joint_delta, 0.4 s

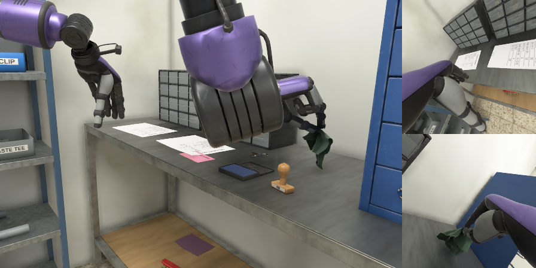R joints 4 18 -7 92 -61 -91 87, 632 -756 1027, 8 -66 -74, 9 -74 67, 0, tips 27 72 215, 29 96 217, 12 78 110, -18 75 98, -39 73 89. L joints 63 13 -92 87 25 -75 85, 764 -25 1008, 0 0 -100, -100 0 0, 168, tips 26 19 216, 37 -182 218, 7 -183 219, -22 -184 213, -49 -181 180. Torso joints 794. Camera -349 -502 1207, 97 11 -22, 11 -99 1

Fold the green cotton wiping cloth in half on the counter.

R512486584571657493388501t501514495i502486495m500500500r500501499l501499500
